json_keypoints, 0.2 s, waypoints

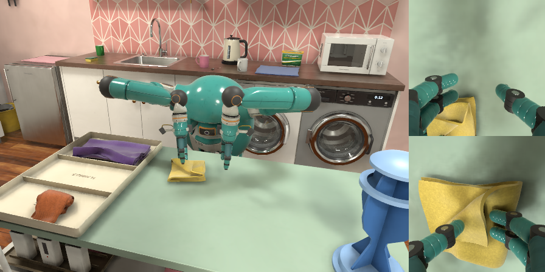R 464 -8 846, 27 16 -95, -90 -32 -30, 30, tips 0 -24 145, 12 23 146, -12 23 147. L 521 178 899, -1 -5 -100, 97 24 -3, 45, tips 0 32 145, 12 -31 147, -12 -31 147. Base. Camera 1433 367 1408, -88 -26 -41, -29 96 1
{"right": {"points": [432.3, -26.9, 959.7, 486.6, 0.2, 853.2, 441.8, -16.1, 837.9], "thumb": [0.0, -23.8, 145.3], "index": [11.5, 23.4, 146.5], "middle": [-11.5, 23.4, 146.5]}, "left": {"points": [522.4, 184.3, 1018.4, 552.6, 185.4, 897.7, 489.1, 170.1, 899.4], "thumb": [0.0, 31.8, 145.5], "index": [11.5, -30.7, 146.7], "middle": [-11.5, -30.7, 146.8]}, "base": [0.0, 0.0, 0.000]}

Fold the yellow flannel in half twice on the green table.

{"right": {"points": [435.8, -25.0, 959.0, 485.5, 0.0, 850.6, 448.5, -13.4, 838.4], "thumb": [0.0, -18.8, 145.3], "index": [11.5, 18.4, 146.5], "middle": [-11.5, 18.4, 146.5]}, "left": {"points": [522.4, 184.3, 1018.4, 552.8, 185.5, 897.7, 489.0, 170.0, 899.4], "thumb": [0.0, 32.2, 145.3], "index": [11.5, -30.9, 146.7], "middle": [-11.5, -30.3, 146.8]}, "base": [-0.1, -0.1, 0.000]}
